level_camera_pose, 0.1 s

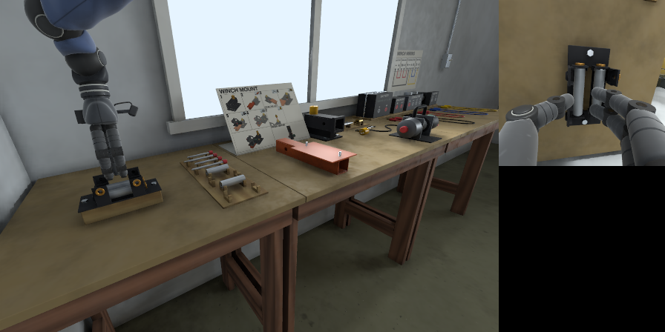R -357 208 538, 7 98 -16, 51 -17 -84, 27, tips 0 -25 176, 15 25 178, -15 24 178. Camera 311, -2 37 93, 100 5 0
R411552385507598484551483416027t500500500i500500500m500500500

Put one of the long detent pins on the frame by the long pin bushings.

R414546389507599485551484415019t500504500i500495500m500496500
